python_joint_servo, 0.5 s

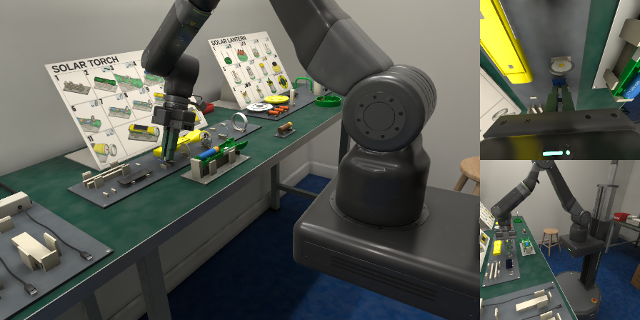R joints 3 49 81 29 54 -108, 580 4 33, 2 39 -92, -100 6 0, 7. Torso joints 436. Base. Camera -31 561 370, 52 -75 -41, -83 -55 -5
arm.servo_j([0.049, 0.863, 1.405, 0.504, 0.935, -1.877])
arm.gripper.move(0.007)
torso.move(0.436)
base.move(0.000, 0.000, 0.000)

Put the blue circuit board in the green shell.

arm.servo_j([0.033, 0.778, 1.433, 0.421, 0.959, -1.797])
arm.gripper.move(0.005)
